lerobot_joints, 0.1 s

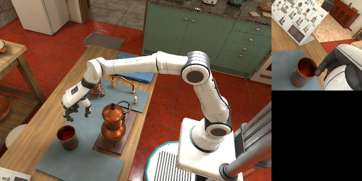R joints -2 28 83 22 53 -68, 736 144 203, -7 9 -99, 79 61 0, 34, tips 22 29 176, 22 105 178, 9 62 106, -14 57 94, -30 56 85. Torso joints 512. Base. Camera 376 557 998, 12 -65 -75, -96 -27 7
{"j1.pos": -2.1, "j2.pos": 28.5, "j3.pos": 82.9, "j4.pos": 22.3, "j5.pos": 53.5, "j6.pos": -68.4, "grip.pos": 25, "thumb_x.pos": 21.6, "thumb_y.pos": 28.6, "thumb_z.pos": 176.4, "index_x.pos": 21.6, "index_y.pos": 104.9, "index_z.pos": 177.9, "middle_x.pos": 8.6, "middle_y.pos": 62.4, "middle_z.pos": 105.8, "ring_x.pos": -13.7, "ring_y.pos": 57.2, "ring_z.pos": 93.8, "little_x.pos": -30.1, "little_y.pos": 55.5, "little_z.pos": 84.8, "t1.pos": 511.6, "forward.pos": 0.0, "left.pos": 0.0, "turn_left.pos": 0.0}

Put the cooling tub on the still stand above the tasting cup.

{"j1.pos": -6.6, "j2.pos": 31.5, "j3.pos": 78.2, "j4.pos": 18.9, "j5.pos": 50.2, "j6.pos": -62.9, "grip.pos": 29, "thumb_x.pos": 21.5, "thumb_y.pos": 22.8, "thumb_z.pos": 176.4, "index_x.pos": 21.6, "index_y.pos": 109.7, "index_z.pos": 177.9, "middle_x.pos": 8.5, "middle_y.pos": 62.3, "middle_z.pos": 105.7, "ring_x.pos": -13.9, "ring_y.pos": 57.1, "ring_z.pos": 94.2, "little_x.pos": -29.5, "little_y.pos": 55.4, "little_z.pos": 84.5, "t1.pos": 511.6, "forward.pos": -0.3, "left.pos": -0.1, "turn_left.pos": 0.0}
